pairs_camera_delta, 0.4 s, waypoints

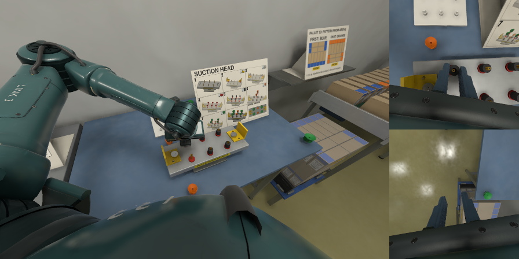R 480 4 241, 0 69 72, -58 -59 57, 29. L -37 29 483, -7 25 97, 99 -9 9, 19. Base. Head 15 46. Camera 1338, 0 -69 -72

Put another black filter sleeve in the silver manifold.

R: position x=+0 y=+0 z=+0 | L: position x=+0 y=+15 z=+15 grip=-19
